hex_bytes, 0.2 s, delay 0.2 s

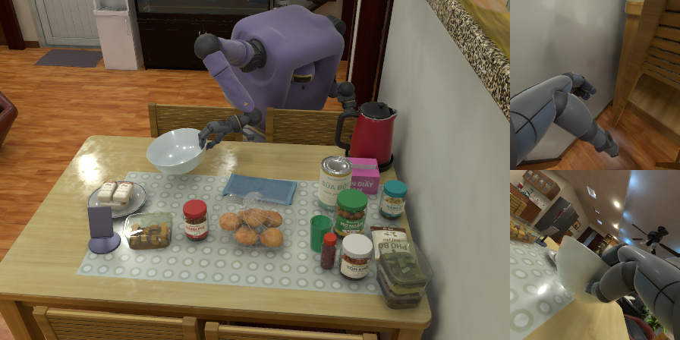R -178 918 1415, -61 76 -24, -71 -65 -27, 2, tips 17 32 105, 26 49 107, 7 49 107. L 416 1129 1837, -41 84 -35, -84 -20 50, 83, tips 17 11 104, 26 -92 107, 7 -92 107. Camera 1794, 0 59 81, 100 0 0

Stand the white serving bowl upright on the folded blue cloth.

90D6E26FE8048D8712FFF800800800800800800800800800800800800800800800000800800800800800800800800800
